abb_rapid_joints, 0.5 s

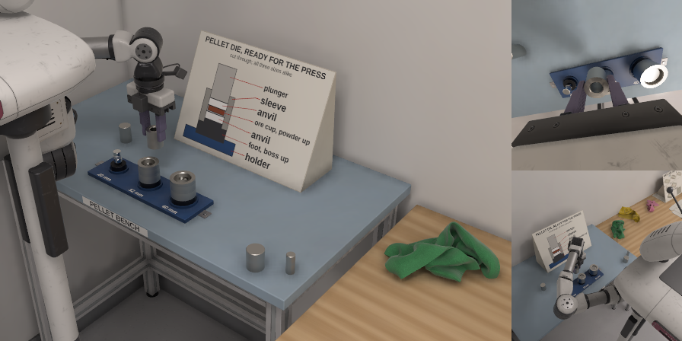R joints -77 99 78 130 76 94 125, 593 68 132, 1 1 -100, 0 -100 -1, 38. Torso joints 631. Base. Camera -449 -1058 992, 66 52 -54, 62 -79 0
MoveAbsJ [-76.9,98.6,77.7,129.8,76.0,93.8,125.5], vmax, fine, tool0;
g_MoveTo 38.2;
Set_torso [631.5];
Set_base [0.0,0.0,0.0];

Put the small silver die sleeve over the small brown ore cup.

MoveAbsJ [-93.0,94.7,78.0,131.8,79.0,96.1,139.9], vmax, fine, tool0;
g_MoveTo 28.4;
